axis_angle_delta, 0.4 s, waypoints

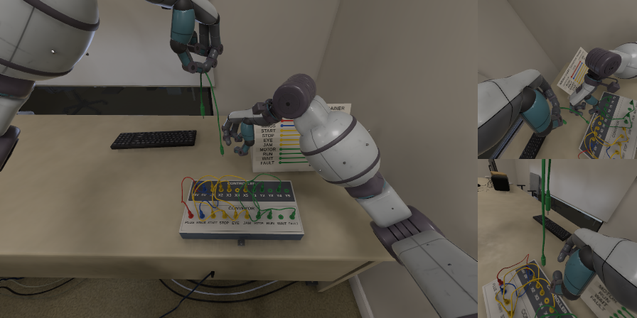R 655 20 246, -20 31 -93, 83 56 0, 12, tips 24 35 134, 26 82 136, 9 54 93. L 645 80 487, -1 0 -100, -82 58 1, 0, tips 24 -49 134, 28 -65 136, 9 -56 78. Base. Head 0 45. Camera 226 0 628, 71 0 -71, 0 -100 0

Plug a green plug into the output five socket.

right position: -0.1 0.0 0.1; gripper: 1.3; thumb: 0.0 0.0 -0.1; index: 0.0 0.0 0.0; middle: 0.0 0.0 0.0
left position: -0.1 0.0 0.0; thumb: 0.1 -0.5 -0.3; index: 0.1 0.5 -0.3; middle: 0.0 0.0 0.0
base: -1.0 0.3 0.0
